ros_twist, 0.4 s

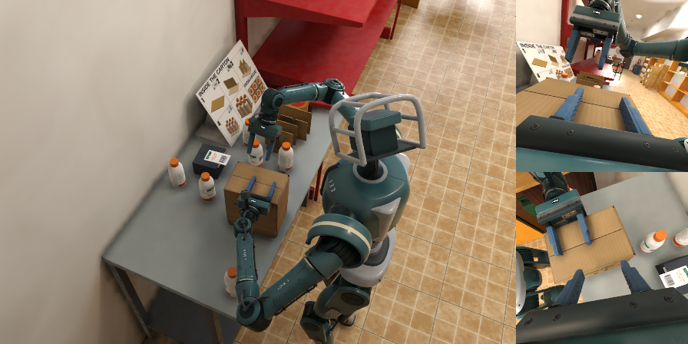R 431 -100 1150, 4 53 -85, 100 -9 -1, 66. L 376 -15 1105, 5 -100 -2, -100 -5 0, 65. Base. Camera -14 929 2432, 25 -58 -78, -92 -39 -1

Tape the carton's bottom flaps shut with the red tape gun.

right_twist: {linear: {x: -0.007, y: -0.162, z: 0.013}, angular: {x: -0.40, y: 0.06, z: -0.37}}
right_gripper: {position: 0.066}
left_twist: {linear: {x: 0.000, y: 0.000, z: 0.000}, angular: {x: 0.00, y: 0.00, z: 0.00}}
left_gripper: {position: 0.066}
cmd_vel: {linear: {x: 0.000, y: 0.000}, angular: {z: 0.000}}
